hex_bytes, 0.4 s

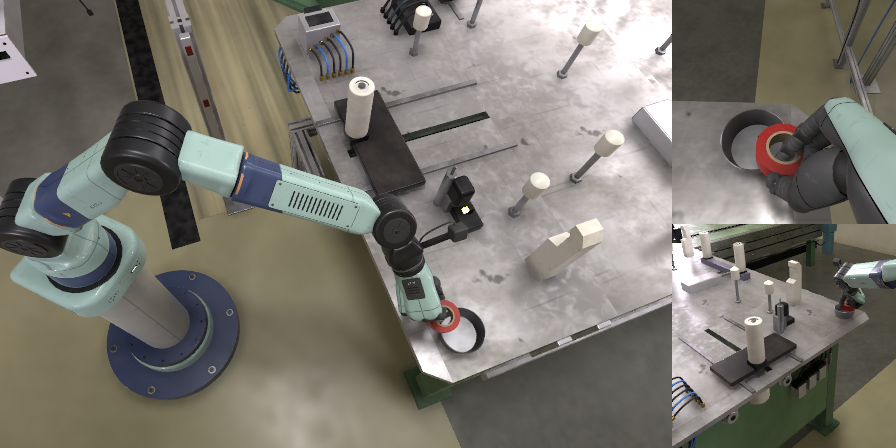R 234 838 246, 51 85 13, 4 12 -99, 1, tips 15 34 124, 16 57 125, 6 44 65, -9 41 57, -21 41 52. Camera 1739, 3 90 44, 100 -4 0

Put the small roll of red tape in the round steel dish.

8438A87F383881E80AFFF80080080080080080080180E7F37F480A7FB7FD8087F4
